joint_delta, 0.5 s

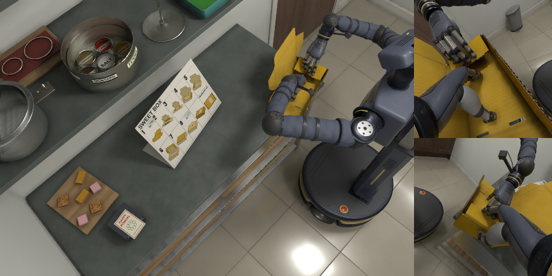R joints 42 43 -33 113 95 -88 -42, 426 -136 882, 0 9 -100, -10 99 9, 56, tips 14 38 123, 30 108 123, 9 109 124, -13 107 121, -29 103 103. L joints 102 35 -118 114 102 -30 -15, 423 16 836, -2 -3 -100, -11 99 -3, 96, tips 16 8 122, 21 -105 124, 4 -107 125, -12 -106 122, -28 -104 102. Torso joints 599. Base. Camera 44 1029 2392, 34 -31 -89, -79 -61 -9

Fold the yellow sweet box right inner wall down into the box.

R505497485497482491502484t502508499i499496502m489485504r500500500l500501499 L497492498491506489498500t500500501i500500500m500505502r500500500l500500500 T499 B500500500
